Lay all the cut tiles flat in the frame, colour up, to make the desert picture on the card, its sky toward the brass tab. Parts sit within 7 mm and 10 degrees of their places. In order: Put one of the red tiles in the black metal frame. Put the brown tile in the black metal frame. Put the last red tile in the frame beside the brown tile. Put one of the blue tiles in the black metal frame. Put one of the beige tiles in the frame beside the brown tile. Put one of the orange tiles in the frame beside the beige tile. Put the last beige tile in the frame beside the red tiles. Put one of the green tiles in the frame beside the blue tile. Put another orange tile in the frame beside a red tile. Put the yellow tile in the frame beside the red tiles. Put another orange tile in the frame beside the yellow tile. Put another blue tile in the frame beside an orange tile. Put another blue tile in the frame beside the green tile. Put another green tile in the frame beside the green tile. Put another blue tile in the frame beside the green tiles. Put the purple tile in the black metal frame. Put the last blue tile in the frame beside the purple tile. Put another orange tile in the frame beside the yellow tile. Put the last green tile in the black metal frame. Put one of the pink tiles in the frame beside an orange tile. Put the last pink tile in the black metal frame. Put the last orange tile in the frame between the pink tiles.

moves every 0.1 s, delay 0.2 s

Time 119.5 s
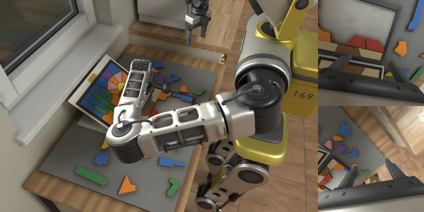C548 R541662494500600500576500565081e608604521 L487685406499600499467499406107e484622335

hold
L502500494501500499500
L505501487501499499500
L509503480500495499500
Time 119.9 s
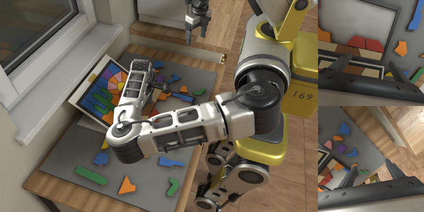C548 R541661494500600500576500565081e608605521 L487685406499600500467499406107e484623335

L511504475500490500496
L512505471500485500500
L512505470500482500496
L512506470500482500500
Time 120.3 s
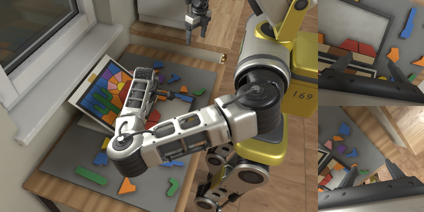C548 R541661494500600500576500565081e608605521 L491686397500600500477500403103e486623327

L511506471500482500496
L512506472499481499500
L511505473499481499496
L510504474500482500500
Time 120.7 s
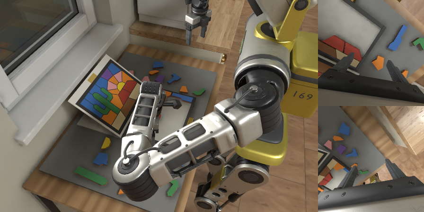C548 R541661494500600500576500565081e608605521 L496689384500600501504501400095e490624314

L510504475500482500496
L510505475500482500500
L510506474500482500496
L511507474500482500500
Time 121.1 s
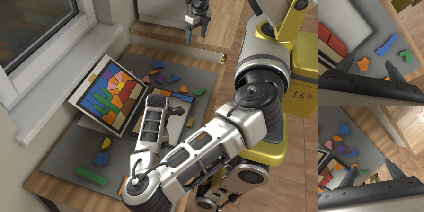C548 R541661494500600500576500565081e608605521 L501691373500600500531500405087e496624303

L511507474499481500496
L511507473499481500500
L510507472500482500496
L510508471500482500500
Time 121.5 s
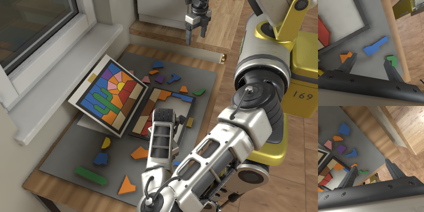C548 R541661494500600500576500565081e608605521 L505693362500600500556500417079e504622293

L511508470500483499496
L511507474500485499500
L509507479500489500496
L507507482500494500500
